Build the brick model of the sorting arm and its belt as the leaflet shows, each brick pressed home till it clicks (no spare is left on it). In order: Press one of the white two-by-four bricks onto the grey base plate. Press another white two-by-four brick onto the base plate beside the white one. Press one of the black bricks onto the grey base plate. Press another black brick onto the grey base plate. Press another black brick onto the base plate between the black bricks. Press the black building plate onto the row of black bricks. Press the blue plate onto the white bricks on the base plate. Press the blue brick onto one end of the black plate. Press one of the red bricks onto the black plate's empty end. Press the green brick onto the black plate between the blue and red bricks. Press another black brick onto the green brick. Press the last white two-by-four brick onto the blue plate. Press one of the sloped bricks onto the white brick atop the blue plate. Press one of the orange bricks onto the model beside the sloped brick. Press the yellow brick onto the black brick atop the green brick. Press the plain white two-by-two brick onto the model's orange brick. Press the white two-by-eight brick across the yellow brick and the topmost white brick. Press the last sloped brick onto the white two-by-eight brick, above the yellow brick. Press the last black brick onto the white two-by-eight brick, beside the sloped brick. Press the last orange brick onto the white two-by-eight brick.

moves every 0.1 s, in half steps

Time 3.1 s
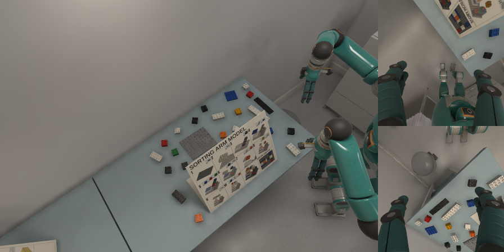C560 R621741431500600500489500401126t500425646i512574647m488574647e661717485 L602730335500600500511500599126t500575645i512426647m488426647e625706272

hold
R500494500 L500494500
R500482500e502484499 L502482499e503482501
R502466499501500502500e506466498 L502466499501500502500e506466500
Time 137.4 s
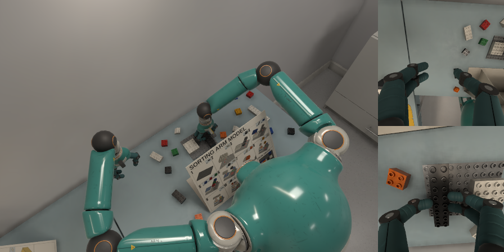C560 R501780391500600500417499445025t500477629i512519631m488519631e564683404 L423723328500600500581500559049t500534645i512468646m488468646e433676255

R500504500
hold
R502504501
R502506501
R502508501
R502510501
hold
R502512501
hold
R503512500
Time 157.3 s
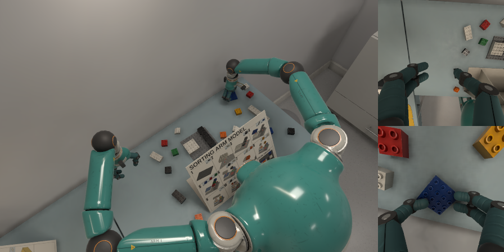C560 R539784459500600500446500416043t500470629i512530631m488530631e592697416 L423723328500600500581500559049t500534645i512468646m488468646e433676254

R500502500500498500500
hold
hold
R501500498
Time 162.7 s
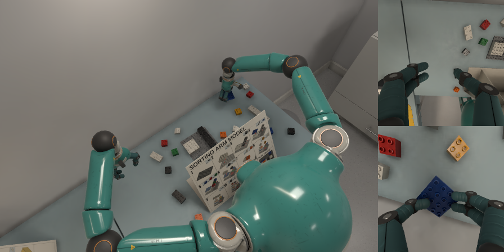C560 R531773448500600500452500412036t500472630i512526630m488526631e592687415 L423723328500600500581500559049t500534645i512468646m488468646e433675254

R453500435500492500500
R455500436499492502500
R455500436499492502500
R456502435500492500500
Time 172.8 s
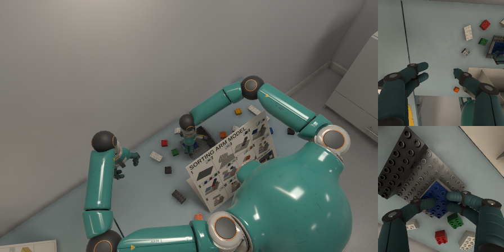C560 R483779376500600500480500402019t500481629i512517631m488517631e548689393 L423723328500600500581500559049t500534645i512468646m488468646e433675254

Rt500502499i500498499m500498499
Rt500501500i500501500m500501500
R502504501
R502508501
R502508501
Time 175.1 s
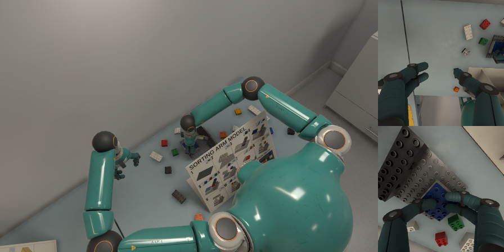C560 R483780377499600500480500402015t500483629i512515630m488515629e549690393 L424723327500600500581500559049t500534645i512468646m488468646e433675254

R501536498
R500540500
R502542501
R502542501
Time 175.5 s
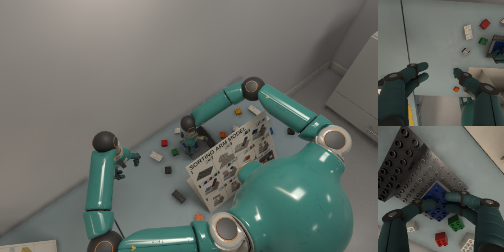C560 R483781377499600501480501402015t500483628i512515629m488515629e548690393 L424723327500600500581500559049t500534645i512468646m488468646e433675254

hold
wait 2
R502536501t500511496i500491497m500492498
R502528501t500516492i500487494m500488495
R502522501
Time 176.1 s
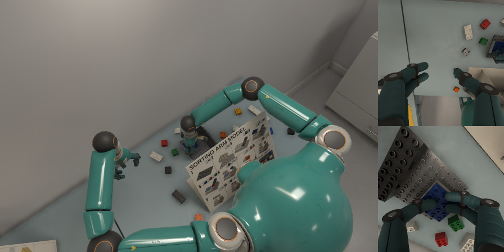C560 R483781377499600501480501402015t500483628i512515630m488515629e548690393 L424723327500600500581500559049t500534645i512468646m488468646e433676254

R502514501i500486494m500487495
R500508500t500516491
R501502498t500513493i500489495m500490496
Rt500504497i500496498m500497498
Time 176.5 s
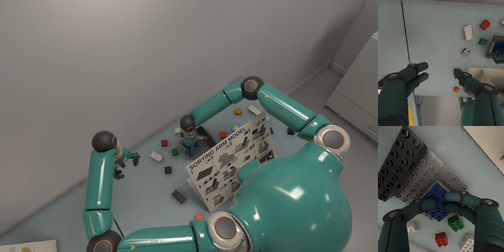C560 R483780377500600500480500402014t500483629i512515631m488515630e548690393 L423723328500600500581500559049t500534645i512468646m488468646e433676254

Rt500499499i500501499m500501499
Rt500498499i500502499m500502499
hold
R500502500m500501500
R500500500
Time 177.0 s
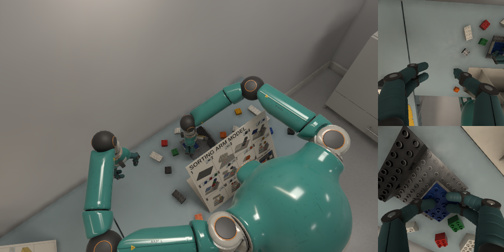C560 R483780377500600500480500402018t500482628i512516630m488516629e548690393 L423722328500600500581500559049t500534645i512468646m488468646e433675254

R500492500
R502480501t500499501m500500501
R500470500i500501501m500501501
R500468497m500501501
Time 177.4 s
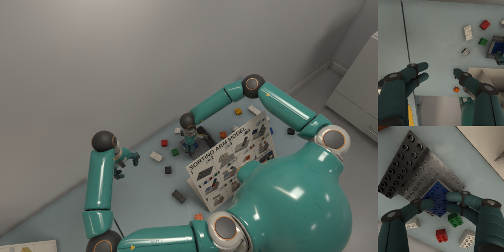C560 R483776377500600500480500402019t500481629i512517630m488517629e549687394 L423723328500600500581500559049t500534645i512468646m488468646e433675254

R500470497m500501501
R500476500i500501500
R499482502
R500488500
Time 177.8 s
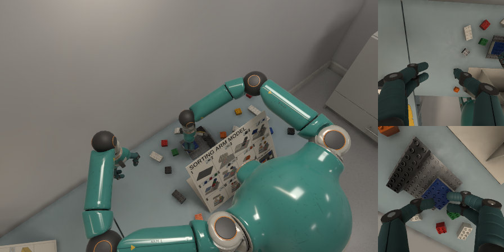C560 R483770377500600500480500402020t500480629i512518630m488517630e550683394 L423723328500600500581500559049t500534645i512468646m488468646e433675254

R500494500
R500498500
hold
R500500500
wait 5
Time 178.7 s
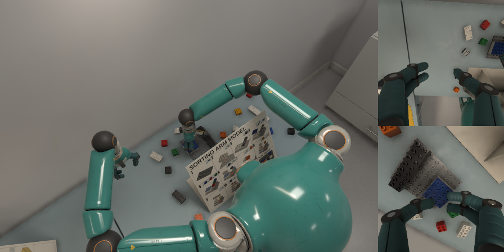C560 R483769377500600500480500402020t500480629i512518630m488517630e550683394 L423723328500600500581500559049t500534645i512468646m488468646e433675254

R500504500
hold
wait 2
Rt500498503i500502503m500503503
Rt500488511i500514511m500514511
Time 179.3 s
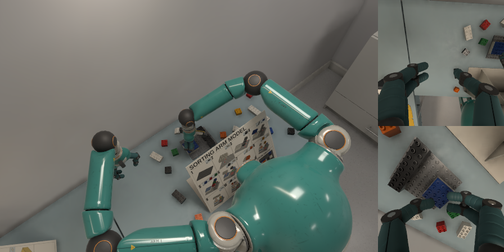C560 R483769377500600500480500402021t500480630i512518631m488518631e550683394 L423723328500600500581500559049t500534645i512468646m488468646e433675254

Rt500469518i500534518m500534518
Rt500455514i500543514m500544514
Rt500461507i500538506m500539506
Rt500473499
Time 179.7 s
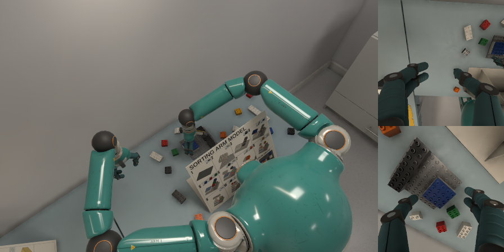C560 R483769377500600500480500402104t500438648i512560649m488560649e550683394 L423723328500600500581500559049t500534645i512468646m488468646e433675254

Rt500486498i500514498m500514498
hold
Rt500498499m500504499
R508500506t500509499i500492499m500491499
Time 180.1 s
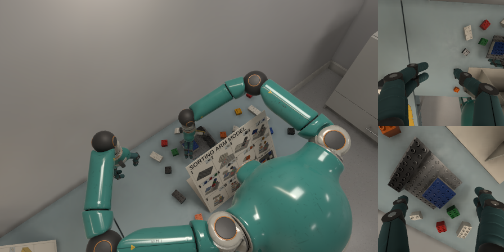C560 R483769377500600500480500402126t500425646i512574647m488574647e550683394 L423723328500600500581500559049t500534645i512468646m488468646e433675254

R519500514500498500500t500512500i500488500m500488500
R533500522t500511499m500489499
R544500531500496500500t500509499i500490499m500489499
R556498539t500507500i500489500m500489500
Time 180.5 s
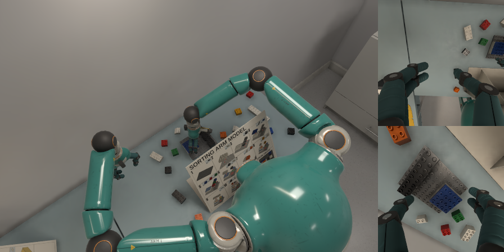C560 R490769381500600500482500402105t500438645i512560647m488560647e556681398 L423723328500600500581500559049t500534645i512468646m488468646e433675254

R565498543500496500500t500506500i500489500m500488500
R571500548498496499500t500506500i500488500m500487500
R572502551498496499500t500507500i500489500m500488500
R570500550500494500500t500507500i500489500m500488500
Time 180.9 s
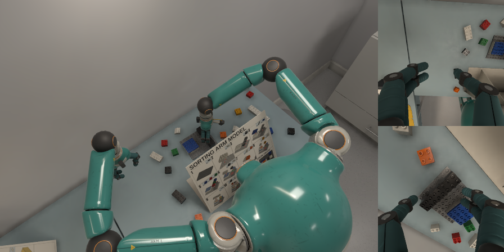C560 R504769391500600500485500401082t500446646i512546647m488545646e570679407 L423723328500600500581500559049t500534645i512468646m488468646e433675254

R570500547500494500500t500508500i500488500m500488500e568484523
R572500547500496500500t500509500i500488500m500489500
R571498545500496500500t500509500i500495500m500495500
R572502547500496497500t500509500i500495500m500496500
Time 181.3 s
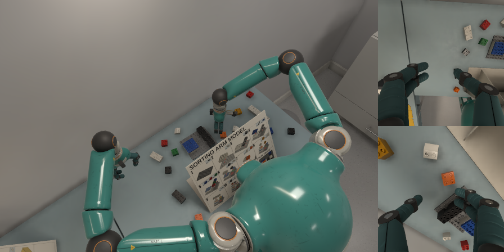C560 R520769402499600500489500401061t500456646i512534647m488533647e586676411 L423723328500600500581500559049t500534645i512468646m488468646e433675254

R571500548500496497500t500511500i500497500
R573500549500494500500t500502500i500496500m500496500
R574500548t500511498i500489498m500489498
R574500548500496500500t500502500i500499500m500499500
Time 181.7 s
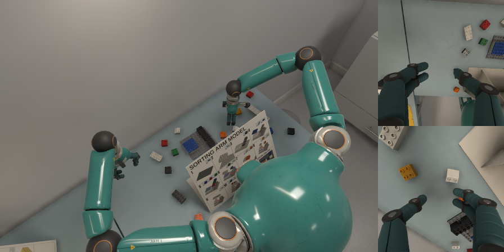C560 R536769412499600500492500400048t500464645i512530647m488529646e602676414 L423723328500600500581500559049t500534645i512468646m488468646e433675254

R576502549501494498500t500512498i500493499m500494499
R576502542501494498500t500500501i500504501m500505501e566494495
R580502530500494500500
R584504511498492499500
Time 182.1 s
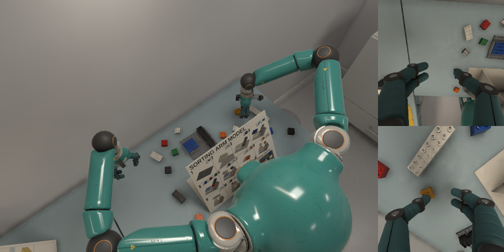C560 R553770421500600500497500400042t500470645i512528647m488528646e618675413 L423723328500600500581500559049t500534645i512468646m488468646e433676254

R582504491500490500500
R576508469500488500500
R567508450500490500500
R559506441501490498500e554494475
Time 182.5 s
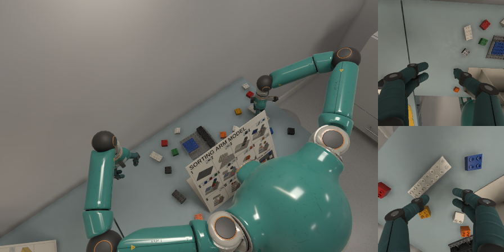C560 R569771415499600500505500400045t500468646i512530647m488530647e634675408 L423723328500600500581500559049t500534645i512468646m488468646e433676254

R556506439500490497500 Le502498501
R548506443498490499500
R545520444497492498500
R531508456500494500500
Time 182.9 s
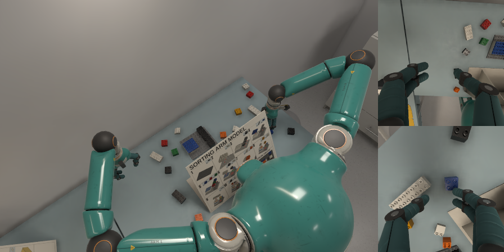C560 R580773403500600500512500401045t500468646i512530647m488530647e644675403 L423723328500600500581500559049t500534645i512468646m488468646e433676254

R526510465500494500500
R520512477
R509514492
R501512498
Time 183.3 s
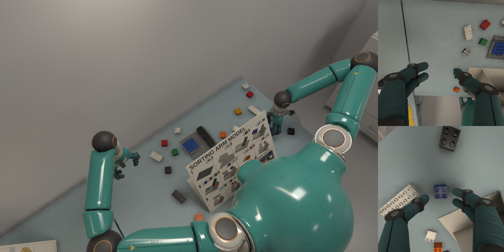C560 R584775397500600500515500401045t500468646i512530647m488530647e647676402 L423723328500600500581500559049t500534645i512468646m488468646e433675254

R497508500
hold
hold
R502500501
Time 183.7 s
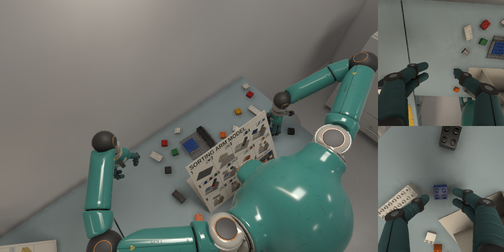C560 R584776397500600500515500401045t500468646i512530647m488530647e646677402 L423723328500600500581500559049t500534645i512468646m488468646e433675254

hold
R500500500
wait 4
R500498500
hold
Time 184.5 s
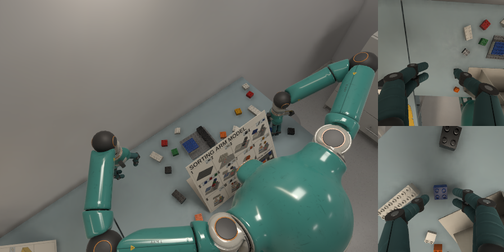C560 R584776397500600500515500401045t500468646i512530647m488530647e646677402 L423723328500600500581500559049t500534645i512468646m488468646e433675254

hold
hold
R499508502e504516501 Le495514504
R497516500
R498520499
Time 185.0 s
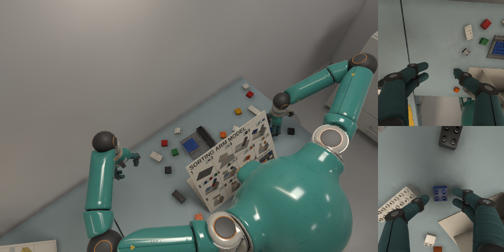C560 R584779397501600499515499401045t500468646i512530647m488530647e646679403 L423724328500600499581500559049t500534645i512468646m488468646e433678255

R496512502
R501520498
R500518500
R497512500
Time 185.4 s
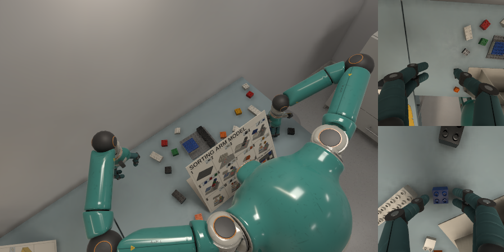C560 R584781397500600500515500401045t500468646i512530647m488530647e645680404 L423723328500600500581500559049t500534645i512468646m488468646e433677255

R497508500500498500500
R500504500
hold
hold
Rt500505500i500495500m500496500
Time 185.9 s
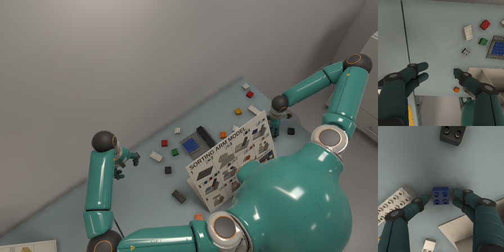C560 R583783398500600500515500401045t500468646i512530647m488530647e644681405 L423723328500600500581500559049t500534645i512468646m488468646e433677255

Ri500494500m500495500
Rt500506500m500495500
Rt500506500i500494500m500495500
Rt500506500i500494500m500495500
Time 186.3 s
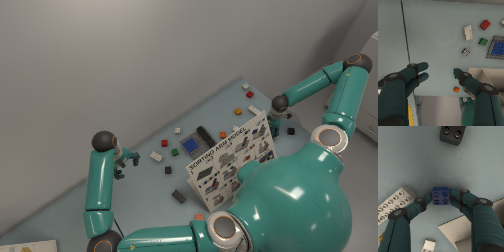C560 R583783397500600500515500401035t500473646i512525647m488526647e644681405 L423723328500600500581500559049t500534645i512468646m488468646e433677255

Rt500506500i500494500m500495500
Rt500501500i500499500m500495500
Rt500506498i500495498m500496499
Rt500516493i500487495m500489496
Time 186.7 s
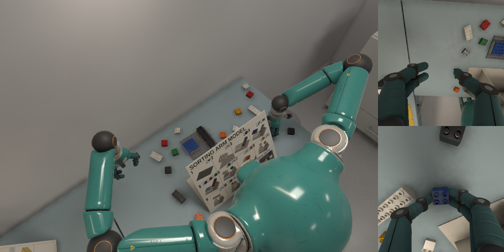C560 R583782397500600500515500401029t500476646i512522647m488522647e644681405 L423723328500600500581500559049t500534645i512468646m488468646e433677255

Rt500526488i500480492m500482493
Rt500528487i500478492m500479492
Ri500478491
hold
hold
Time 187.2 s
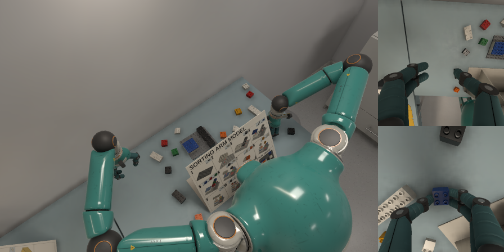C560 R583782398500600500515500401025t500479645i512521646m488521646e644681405 L423723328500600500581500559049t500534645i512468646m488468646e433677255

R500486500
R500470497
R500454497
R498444503
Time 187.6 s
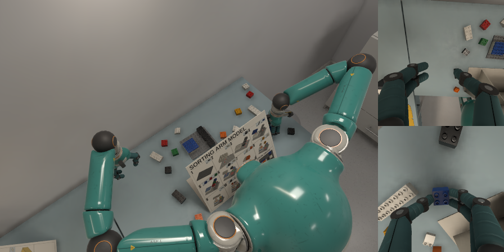C560 R583777397500600500515500401025t500479645i512521646m488521646e647679403 L423723328500600500581500559049t500534645i512468646m488468646e433677255

R488440516500498500500
R476442532500496500500
R462464551500494500500
R451488566500492500500e452494527
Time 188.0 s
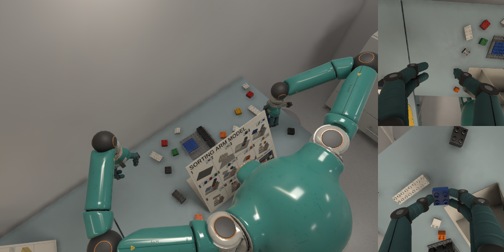C560 R579765404500600500518500402025t500479645i512521646m488521646e647676402 L423723328500600500581500559049t500534645i512468646m488468646e433677255

R446500572500490500500
R445500574500490500500
R447502570500490500500
R445498566500488500500e440502523
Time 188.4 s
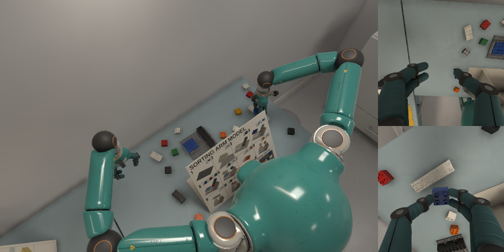C560 R567765419500600499525499403025t500479645i512521646m488521646e634676408 L423723328500600500581500559049t500534645i512468646m488468646e433677255

R433496553500482500500
R422496531502478501500
R416502505503478500500
R416498489502480501500
